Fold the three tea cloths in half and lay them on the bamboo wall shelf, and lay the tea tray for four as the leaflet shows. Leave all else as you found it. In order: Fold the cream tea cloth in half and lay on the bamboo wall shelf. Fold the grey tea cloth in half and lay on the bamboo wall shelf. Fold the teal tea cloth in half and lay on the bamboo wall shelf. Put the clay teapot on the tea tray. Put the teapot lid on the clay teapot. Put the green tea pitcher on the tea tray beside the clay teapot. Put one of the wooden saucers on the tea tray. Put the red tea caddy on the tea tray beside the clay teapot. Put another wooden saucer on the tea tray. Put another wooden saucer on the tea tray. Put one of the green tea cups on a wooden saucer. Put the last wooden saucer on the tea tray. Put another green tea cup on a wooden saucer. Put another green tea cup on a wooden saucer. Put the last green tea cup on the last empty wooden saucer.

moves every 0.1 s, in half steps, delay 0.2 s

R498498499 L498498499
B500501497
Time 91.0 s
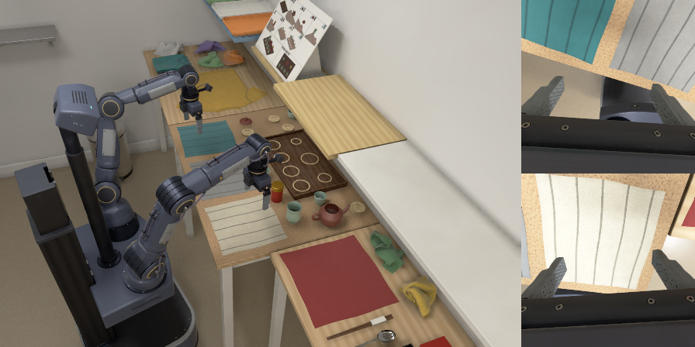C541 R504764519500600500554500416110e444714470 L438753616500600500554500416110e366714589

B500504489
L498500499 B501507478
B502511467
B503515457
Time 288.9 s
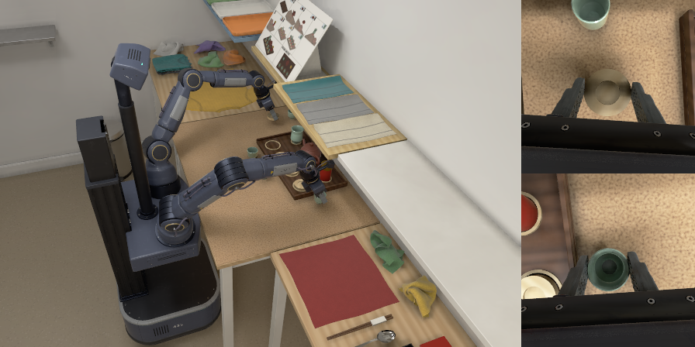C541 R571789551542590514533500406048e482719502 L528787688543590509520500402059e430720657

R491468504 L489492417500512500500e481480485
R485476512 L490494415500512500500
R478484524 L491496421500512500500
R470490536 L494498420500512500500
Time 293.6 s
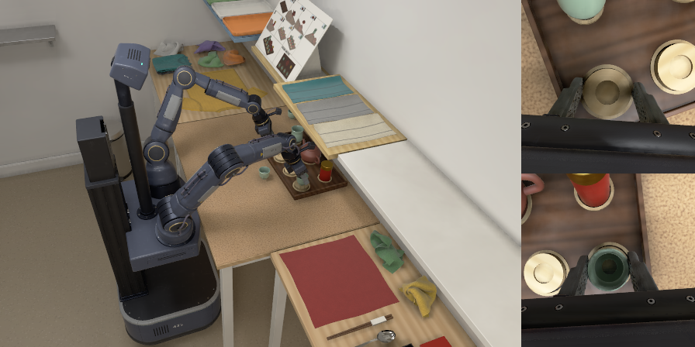C541 R555787573542590514533499406048e477714510 L526794642544590498496500400067e428712646

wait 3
L496482500
L493466500
L493458500
L495464504
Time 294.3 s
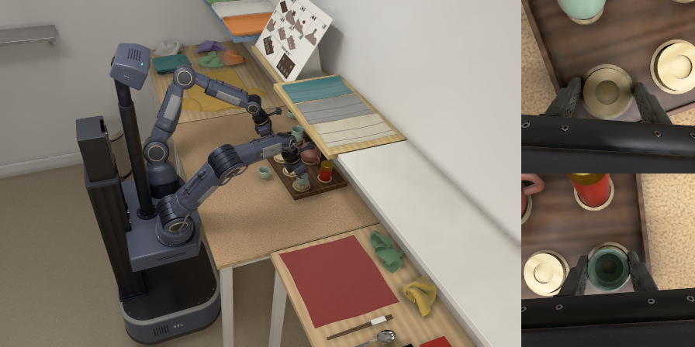C541 R555787573541590514533499406048e477714510 L526792642544590498496500400069e426712646

L497476512501498498500
L499488523499494497500
L504492543500490496500
R499500502 L507494559502486494500
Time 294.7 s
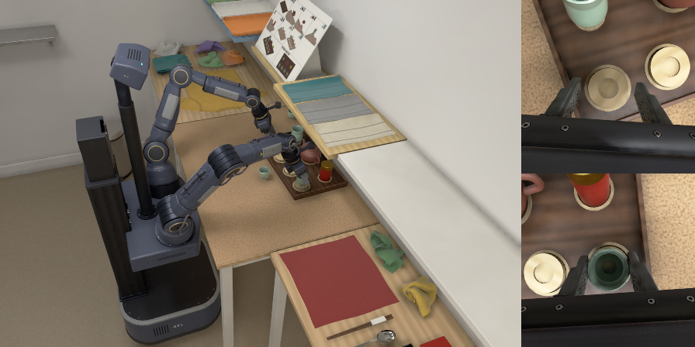C541 R555787573542590514533499406048e477714510 L526786643544590499497500400069e424711646

R497502501 L512496571501484491500
R498502499 L516496579501482491500
R498504499 L520496588501480491500
R498504499 L524496589501480491500
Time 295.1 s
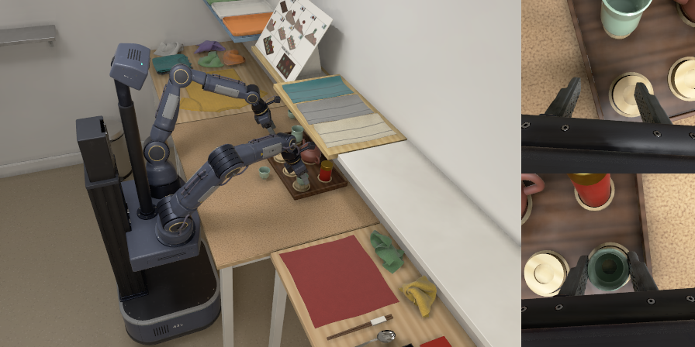C541 R555788573541590514533499406048e478714510 L528785656549587504507500400069e424712648

R497504501 L524498582501482491500
L525498580501484491500
L528498572502486494500
R498502499 L531498570502488497500
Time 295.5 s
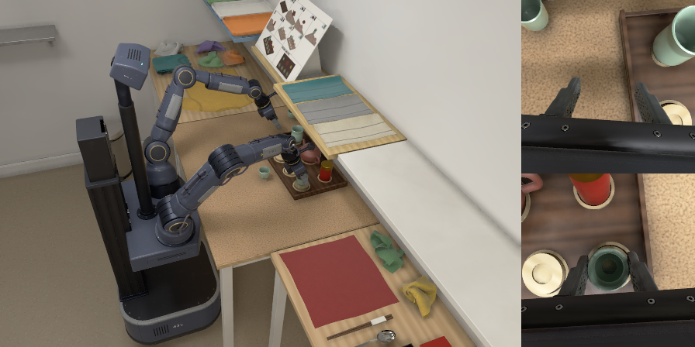C541 R555788573542590514533499406048e478715511 L533785674553584511521500402069e428716652

L537498569502488497500
L539498570500488496500
L541496569500490496500
L540496568501490498500
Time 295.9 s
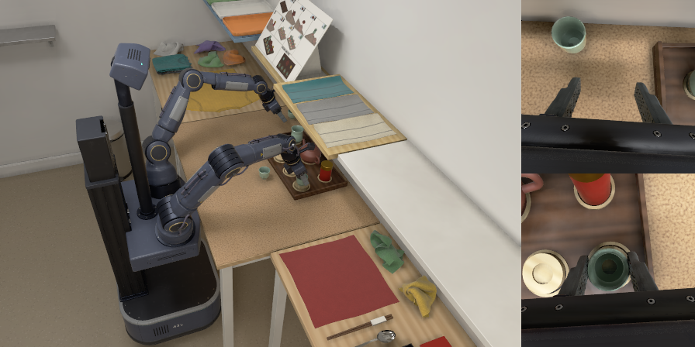C541 R555789573542590514533500406048e478714510 L540785690554583517530500405069e436723656

L536498556501492498500
L529500544501494498500
L516500527
hold
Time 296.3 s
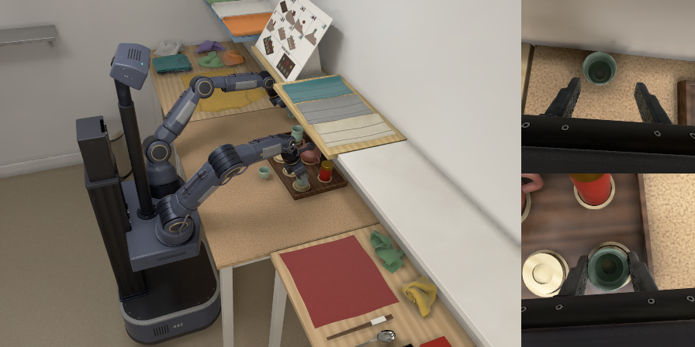C541 R555789573542590514533500406048e478714510 L548785703553582520536499407069e446734659

hold
hold
hold
R498502499498500499509
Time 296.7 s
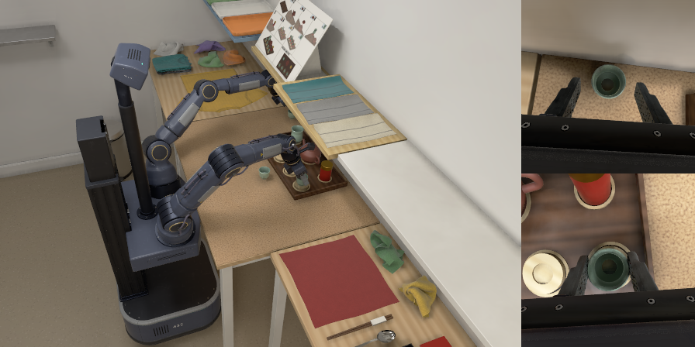C541 R555789574542590514533500406048e478714510 L549785705553582521537499407069e447735659

L498498499
hold
hold
hold
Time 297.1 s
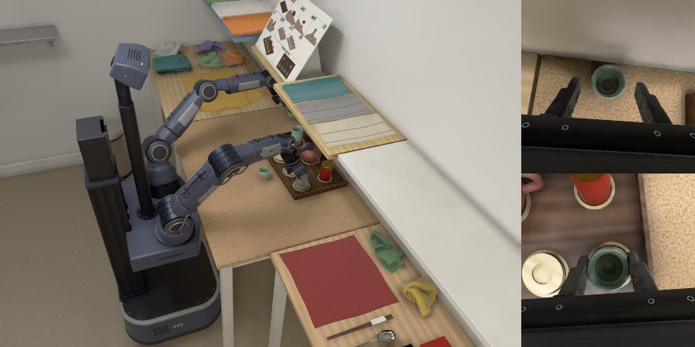C541 R554789574542590514533499406050e478714511 L549785705554582521537500407069e447735659

hold
R498498499500500500508
hold
hold
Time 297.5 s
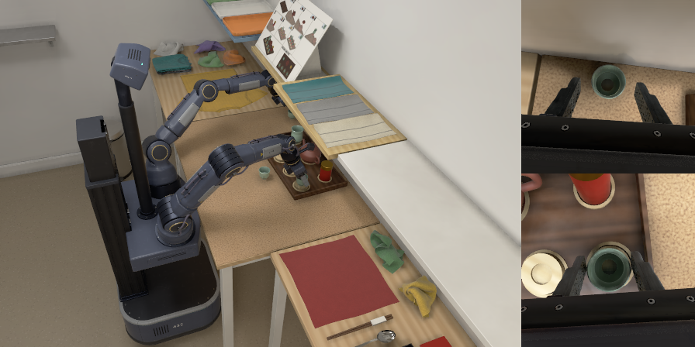C541 R555789573542590513533499406065e478714511 L549785705553582521537500407069e447735659

hold
R497484498 L501502498501500498503
R493472496 L504508500
R489462495500500500504 L506512502
R484462495 L510516504500500500495
R480466494 L512518503
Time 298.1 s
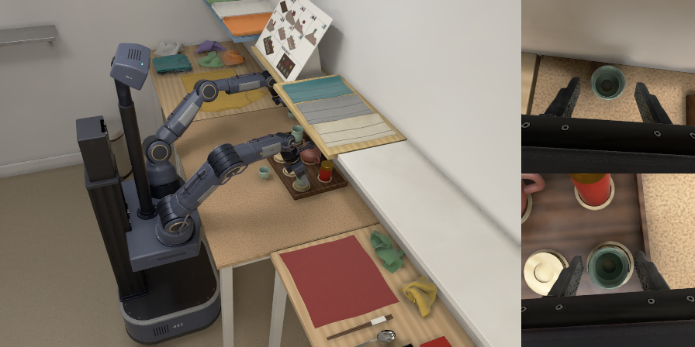C541 R554784573542590513533499406065e476713510 L551787706554582521537500407072e448736659

R475474494 L513518501
R470488495500498500505 L512516503500500500505
R464498501 L512516503
R454502509501496503497 L510512504
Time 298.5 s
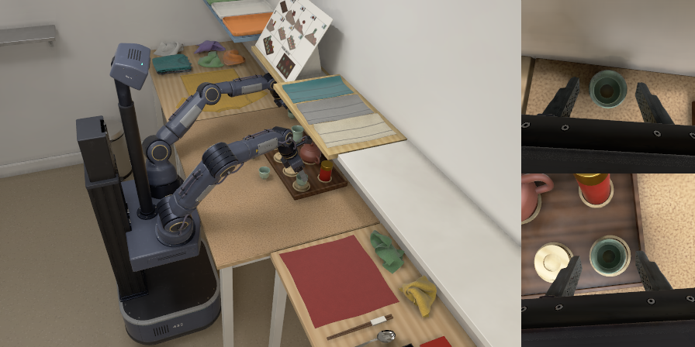C541 R550779572542590513533499406070e471711508 L553790706554582521536500407067e451741660

R446504518501492503500 L506508502
R436506523499490502500 L503504499
R428508528499488502500
R426508531499488502500
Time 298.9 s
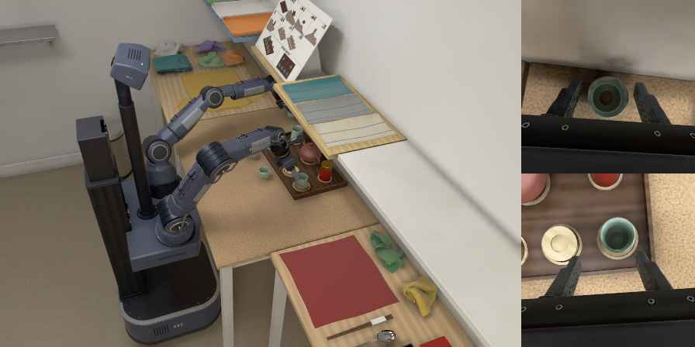C541 R538780575540590516538499408067e467708506 L555793707554582521536500407067e454744660

R423508536501486503500e489494498
R424510537501488503500e493496500
R431510534501488503504
R438510530499488502500
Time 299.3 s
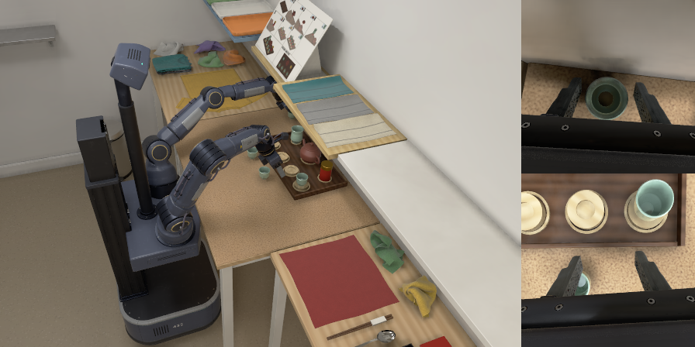C541 R524782582538591519546499411067e463707506 L555793707554582521536500407067e454744660

R448510522499490502500
R468506513
R489500502501498503504
R498500499500500500497 L498498499
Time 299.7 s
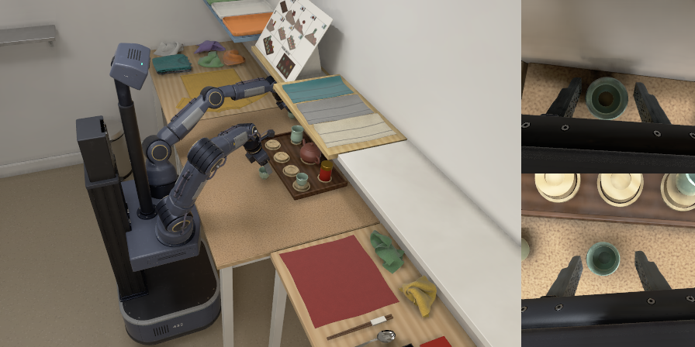C541 R512785587535591521552499415071e462706507 L555793707554582521536500407067e454744660

R499500497500500500500
hold
hold
R498498499
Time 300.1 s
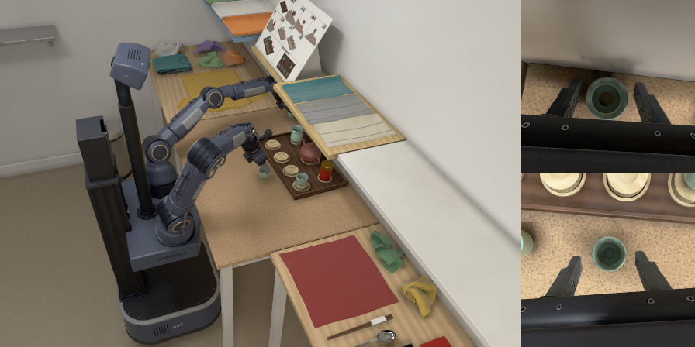C541 R512785587535591521552499415068e462706507 L555793707554582521536500407067e454744660

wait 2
R502504501 L498498499500500500497
R503510502500500500503
R507516504
R508518503 L497498501
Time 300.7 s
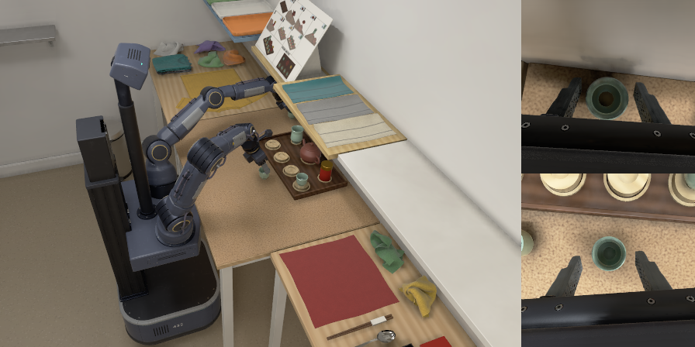C541 R512785588535591521552499415068e463706507 L555793707554582521536500407067e454744660

R508520503 L497498501500500500497
R508520503500500500497
R507522504 L498498496500500500497
R506522502
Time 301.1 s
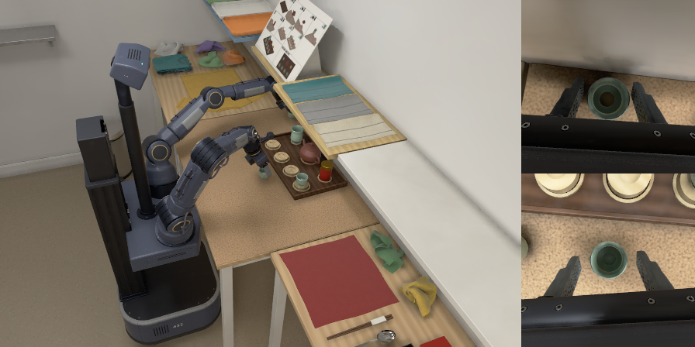C541 R514789589535592521552500415071e465707509 L555793708554582521536500407061e454744660

R504516500 L498498499501500498497
R503512502501500498496
L498498499500500500497
L497498498
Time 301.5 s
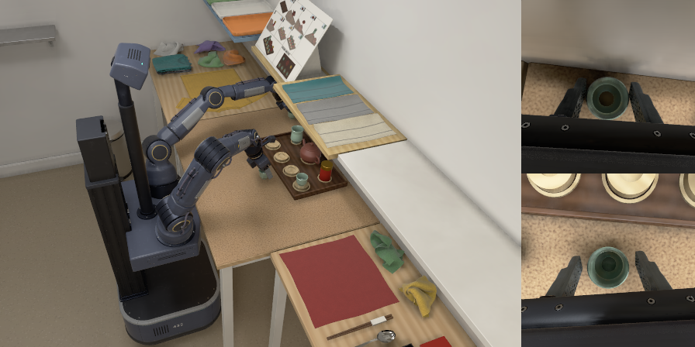C541 R516794589534592521552500415064e468708511 L555793707554581521536500407055e453744660

L497498498500500500497
hold
L498498499500500500497
hold
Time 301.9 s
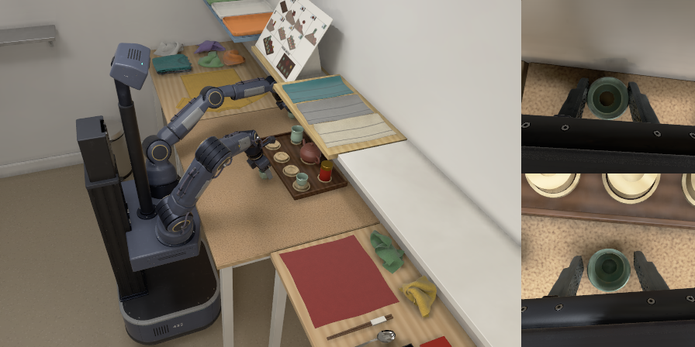C541 R516794590535591521552500415064e468708511 L555793707554582521536500407049e453744660

L499498497500500500497
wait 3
R500500500500500500497
hold
hold
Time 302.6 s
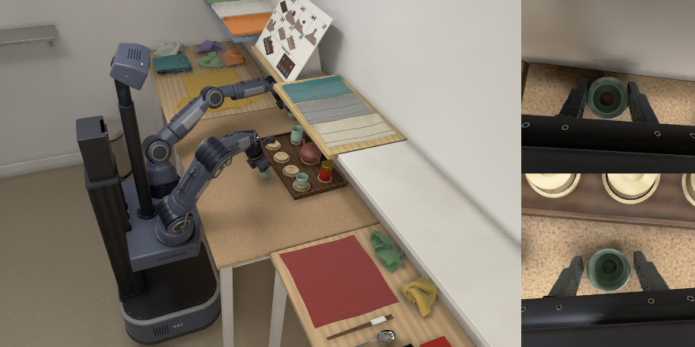C541 R516794590535591521552500415064e468708511 L555793707554582521536500407048e454744660

R498498499500500500497
hold
R498498499500500500497
hold
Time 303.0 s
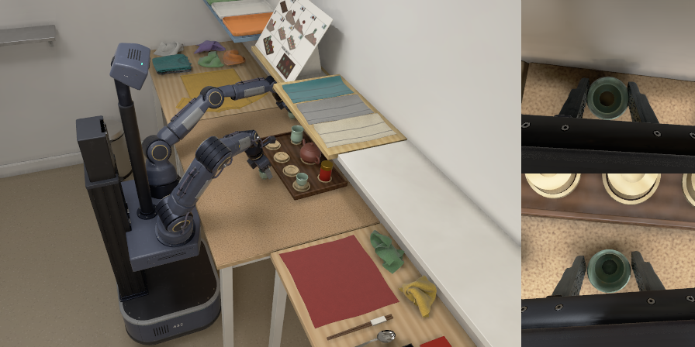C541 R516794590535591521552499415058e468708511 L555793707554582521536500407048e454744660

R499498497500500500497
hold
hold
R498500499500500500497
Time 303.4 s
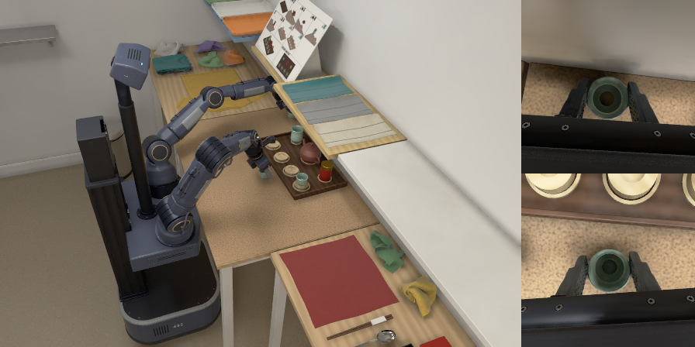C541 R516794590535592521552499415052e468708511 L555793707554582521536500407048e454744660

hold
R498498499500500500497
R498498499
R498498499500500500497
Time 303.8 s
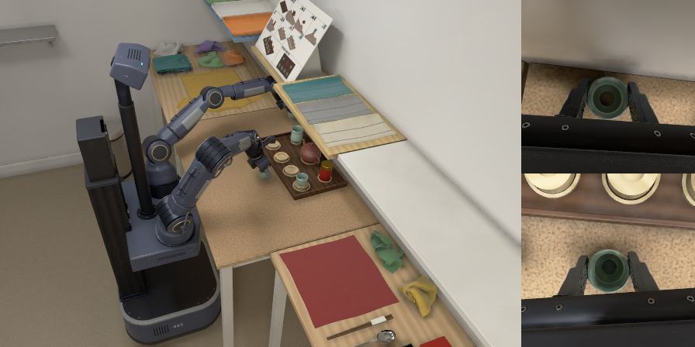C541 R516794590534592521552499415048e468708511 L555793707554582521536500407048e454744660

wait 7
R499486497 L493486496
R501474498 L486474491
R501464498 L483466487
R501464498 L482468484
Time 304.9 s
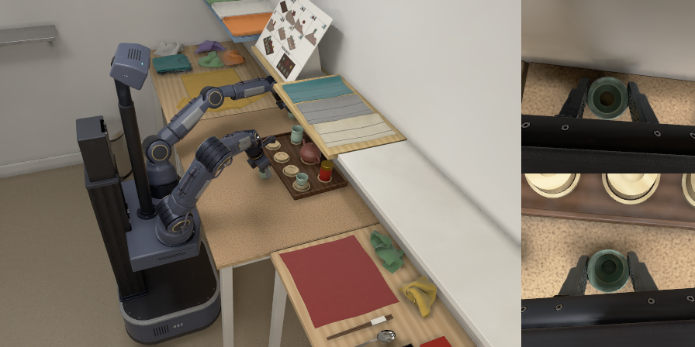C541 R516792589534592520552499415048e467708511 L555792707554582521537500407048e452742660

R504468498 L479472477
R507472497 L474476469500502500500
R514480500 L471480460
R524490503 L466484452500504500500
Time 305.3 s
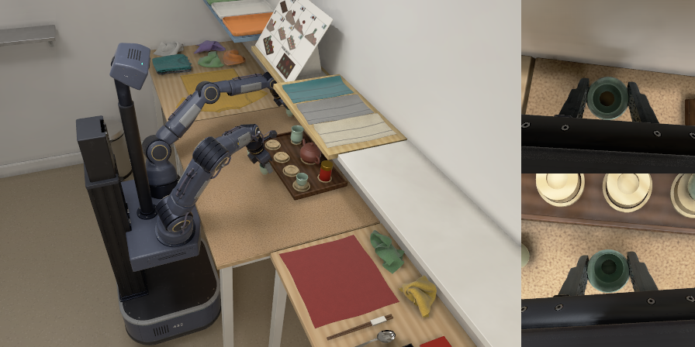C541 R517785589534592521552499415048e466707509 L550785702554582520536500407048e447733658

R538494508 L463486446500506500500
R548494509 L462488440500506500500
R553494510 L463488436500506500500
R553494510 L464490434500506500500
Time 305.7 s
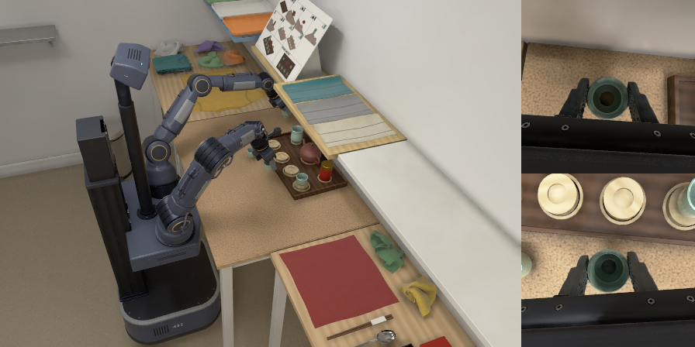C541 R525783591534592520552499415048e469709512 L543783691555581519533500406048e437723654

R549494512 L465492435499506502500
R545496512 L468496435499506502500
R534500510 L471496434500506500500
R525502506 L475498432500508500500
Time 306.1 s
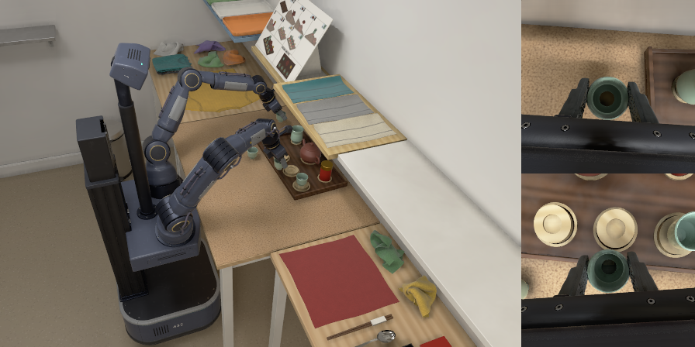C541 R535783594534592520552499415048e475713516 L536781678556582516529499404048e429715650

R522502507e522516510 L477498424500508500500
R522504507 L478500422499508502500
R520508506 L480498423500508500500
R517510504 L483496430500508500500
